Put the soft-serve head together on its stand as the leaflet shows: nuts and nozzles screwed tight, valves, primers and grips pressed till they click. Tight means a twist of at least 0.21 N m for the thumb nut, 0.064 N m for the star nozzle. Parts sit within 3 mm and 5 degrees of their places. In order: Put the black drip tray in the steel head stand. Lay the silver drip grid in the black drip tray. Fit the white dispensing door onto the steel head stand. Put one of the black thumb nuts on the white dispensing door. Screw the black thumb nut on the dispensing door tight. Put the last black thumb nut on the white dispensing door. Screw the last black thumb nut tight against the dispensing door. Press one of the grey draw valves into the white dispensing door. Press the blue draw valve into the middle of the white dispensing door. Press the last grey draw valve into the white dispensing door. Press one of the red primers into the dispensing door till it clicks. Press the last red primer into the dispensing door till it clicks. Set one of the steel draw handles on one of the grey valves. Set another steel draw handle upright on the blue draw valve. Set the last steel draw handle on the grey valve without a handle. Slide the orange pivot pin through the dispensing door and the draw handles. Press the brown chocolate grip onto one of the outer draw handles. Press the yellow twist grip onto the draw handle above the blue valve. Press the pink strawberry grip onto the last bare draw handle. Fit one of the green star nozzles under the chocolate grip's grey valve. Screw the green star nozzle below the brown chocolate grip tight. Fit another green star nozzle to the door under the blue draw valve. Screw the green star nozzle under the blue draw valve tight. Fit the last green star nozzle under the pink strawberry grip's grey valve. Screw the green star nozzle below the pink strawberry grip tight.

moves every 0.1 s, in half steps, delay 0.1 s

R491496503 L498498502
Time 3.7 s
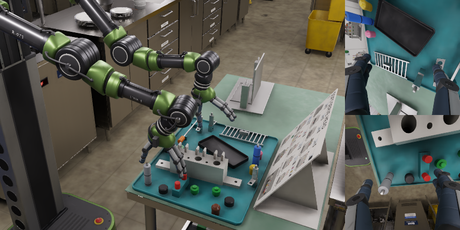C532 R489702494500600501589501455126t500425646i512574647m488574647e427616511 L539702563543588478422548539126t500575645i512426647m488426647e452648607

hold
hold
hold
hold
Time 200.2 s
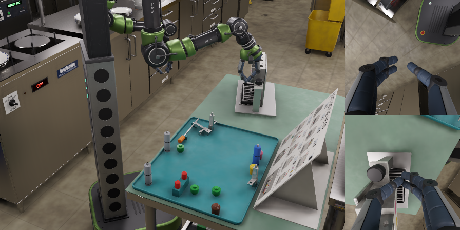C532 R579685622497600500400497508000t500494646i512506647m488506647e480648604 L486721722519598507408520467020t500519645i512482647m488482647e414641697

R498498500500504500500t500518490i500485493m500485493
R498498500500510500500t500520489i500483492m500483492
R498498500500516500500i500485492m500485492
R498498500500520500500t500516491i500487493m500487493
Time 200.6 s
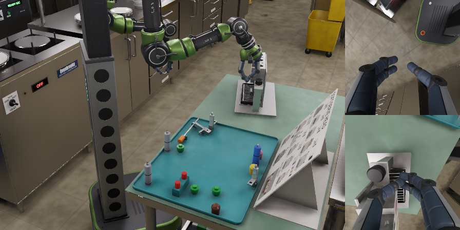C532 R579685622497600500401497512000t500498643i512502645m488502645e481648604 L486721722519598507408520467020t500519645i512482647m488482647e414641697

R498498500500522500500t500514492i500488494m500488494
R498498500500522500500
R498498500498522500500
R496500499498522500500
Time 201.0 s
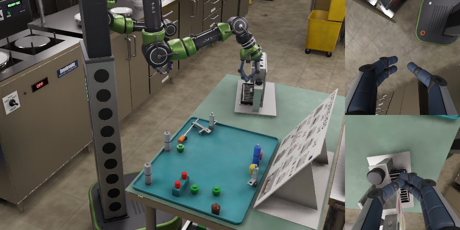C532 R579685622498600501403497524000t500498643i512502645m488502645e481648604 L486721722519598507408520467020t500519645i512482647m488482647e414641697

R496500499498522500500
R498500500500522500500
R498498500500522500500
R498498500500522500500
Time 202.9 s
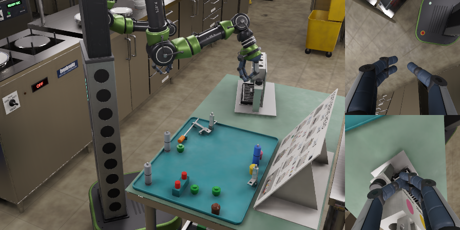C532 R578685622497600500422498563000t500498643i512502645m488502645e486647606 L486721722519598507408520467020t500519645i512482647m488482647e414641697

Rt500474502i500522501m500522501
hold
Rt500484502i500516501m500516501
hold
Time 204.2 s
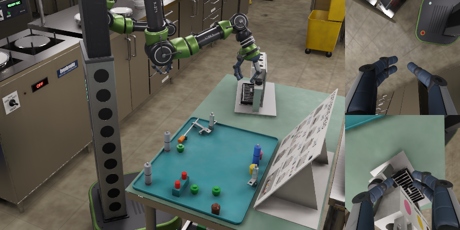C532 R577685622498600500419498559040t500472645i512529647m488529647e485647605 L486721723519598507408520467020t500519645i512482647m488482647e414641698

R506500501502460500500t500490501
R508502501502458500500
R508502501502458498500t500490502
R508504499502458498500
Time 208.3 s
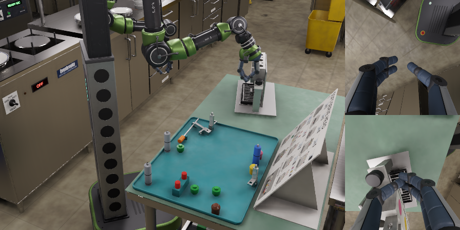C532 R578685622498600500405498532000t500497643i512500645m488501645e482648604 L486721722519598507408520467020t500519645i512482647m488482647e414641697

R498500500500522500500
R498498498500522500500
R498498498500522500500
R500498500500522500500
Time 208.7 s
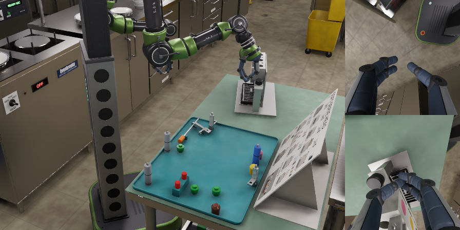C532 R578685622498600500410498544000t500497643i512500645m488501645e483648604 L486721722519598507408520467020t500519645i512482647m488482647e414641697

R498500500500522500500
R498500500498522500500
R498500500498522500500
R498500500498520500500
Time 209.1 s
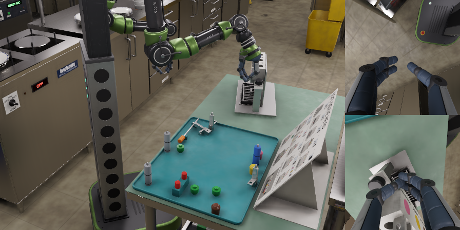C532 R578685622498600500417498555000t500497643i512500645m488501645e484648605 L486721722519598507408520467020t500519645i512482647m488482647e414641697

hold
R498498500500506500500
hold
hold
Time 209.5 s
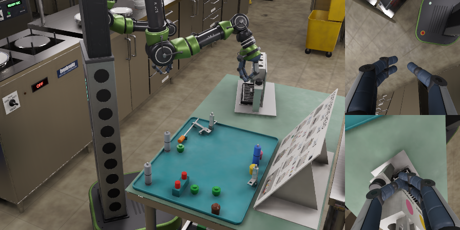C532 R578686622498600500422499562000t500497643i512500645m488501645e486647606 L486721722519598507408520467020t500519645i512482647m488482647e414641697

hold
Rt500514492i500489494m500489494
Rt500501497i500502498m500501498
Rt500484502i500516501m500516501
Rt500478502i500520501m500522501
Rt500480503i500525502
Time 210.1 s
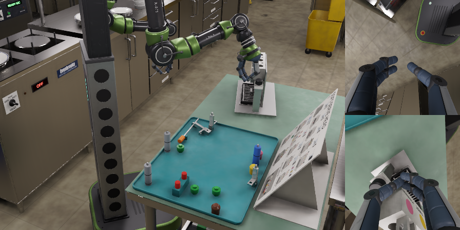C532 R578685622498600500422499563000t500490643i512508645m488508645e486647606 L486721722519598507408520467020t500519645i512482647m488482647e414641697

Rt500484501m500517501
hold
Rt500492501
Rt500492501
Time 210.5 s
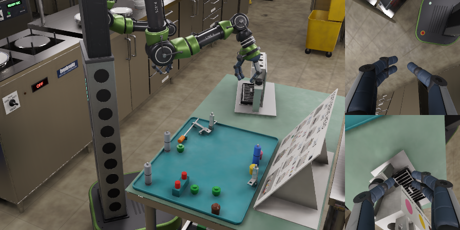C532 R578685622498600500422499563037t500474644i512528646m488527646e486647606 L486721723519598507408520467020t500519645i512482647m488482647e414641697

hold
R502500498500496500500t500492501
R503500496502484500500
R503500496502470500500t500491501
R504500499502462500500
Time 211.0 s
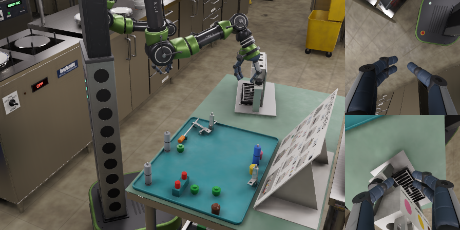C532 R578685622498600500420499561039t500473645i512529646m488529646e485647605 L486721723519598507408520467020t500519645i512482647m488482647e414641697

R506500501502458500500
R506500501502458500500t500491502
R506500499502458500500t500491502
R506500499502458500500t500491502
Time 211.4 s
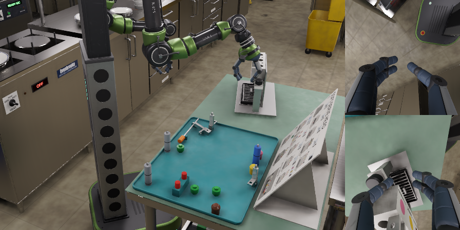C532 R577685622498600500409498541041t500471645i512529646m488529646e483648604 L486721722519598507408520467020t500519645i512482647m488482647e414641697

R504500499502458500500t500491501
R503500496502460500500
R503500496500464500500
Rt500498500
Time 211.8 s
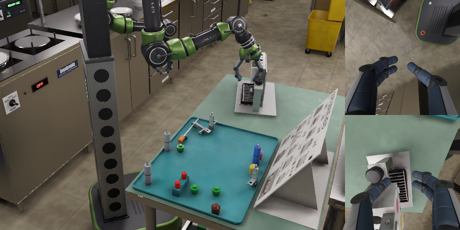C532 R578685623498600500402497518047t500465646i512529646m488529646e481648604 L486721723519598507408520467020t500519645i512482647m488482647e414641697

hold
Rt500506499
Rt500507499
hold
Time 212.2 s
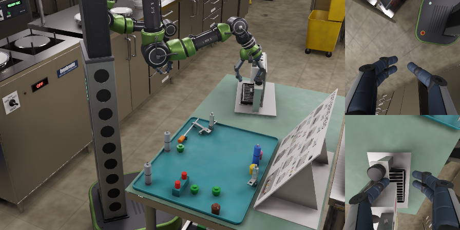C532 R579685622497600500400497509048t500464646i512529646m488529646e481648604 L487721722519598507408520467020t500519645i512482647m488482647e414641697

Rt500502500i500498500m500498500
Rt500505500i500496500m500496500
Ri500496500m500496500
Rt500505500i500496500m500496500
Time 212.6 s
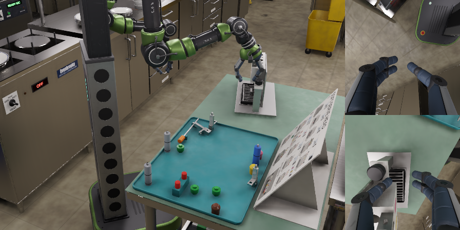C532 R579685622498600500400498509041t500470645i512528646m488527646e481648604 L486721722519598507408520467020t500519645i512482647m488482647e414641697

Rt500505500i500496500m500496500
Rt500505500i500496500m500496500
Rt500505500i500496500m500496500
Rt500505500i500496500m500496500
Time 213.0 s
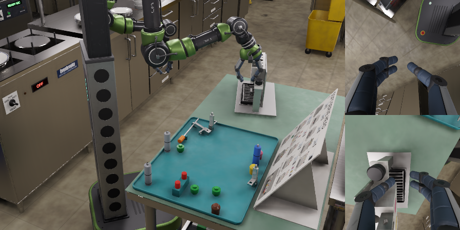C532 R578685622498600500400498509029t500476645i512523646m488523646e481648604 L486721722519598507408520467020t500519645i512482647m488482647e414641697

Rt500505500i500496500m500496500
Rt500505500i500496500m500496500
Rt500505500i500496500m500496500
Rt500505500i500496500m500496500
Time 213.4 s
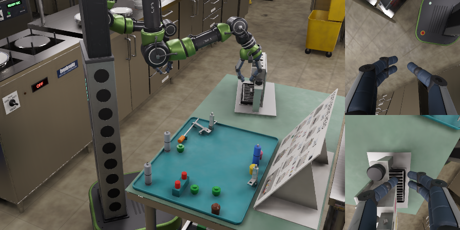C532 R578685622498600500400498509019t500482645i512518646m488518646e481648604 L486721722519598507408520467020t500519645i512482647m488482647e414641697

Rt500505500i500496500m500496500
Rt500505500i500496500m500496500
Rt500505500i500496500m500496500
Rt500505500i500496500m500496500
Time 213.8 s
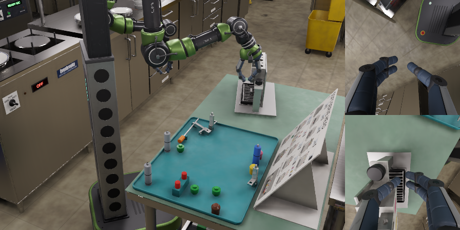C532 R578685622498600500400498509009t500488645i512514646m488514646e481648604 L486721722519598507408520467020t500519645i512482647m488482647e414641697

Rt500505500i500496500m500496500
Rt500504500i500496500m500496500
Ri500496500m500496500
Ri500496500m500495500
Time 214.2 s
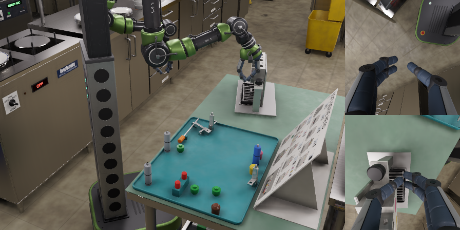C532 R578685622498600500400498509000t500494646i512509646m488509646e481648604 L486721722519598507408520467020t500519645i512482647m488482647e414641697

Rt500501500i500499500m500499500
R498498500500504500500t500507497i500495498m500495498
R498498500500512500500t500515492i500490495m500490495
R498498500500518500500t500520487i500484492m500484492
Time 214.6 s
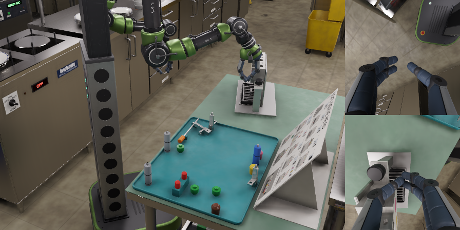C532 R578685622498600500400498509000t500496645i512506646m488506646e481648604 L486721722519598507408520467020t500519645i512482647m488482647e414641697

R498500500500522500500
R498500500500522500500t500516490m500486493
R498500498500522500500
R496498499500522500500
